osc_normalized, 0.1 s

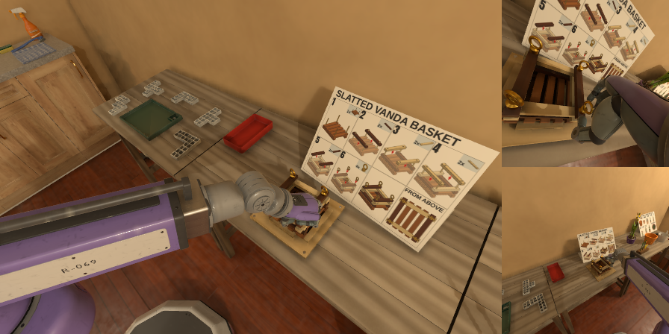R 553 -328 876, -2 0 -100, 78 -62 -1, 16, tips 18 23 104, 17 73 105, 6 36 86, -9 32 78, -18 32 70. Base. Camera 228 -480 1485, 51 45 -73, 54 -83 -14

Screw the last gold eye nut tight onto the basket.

[0.002, -0.001, 0.000, 0.003, -0.001, 0.278, 0.64, 0.000, 0.000, 0.000, 0.000, 0.000, 0.000, 0.000, 0.000, 0.000, 0.000, 0.000, 0.000, 0.000, 0.000, 0.000, 0.000, 0.000, 0.000]
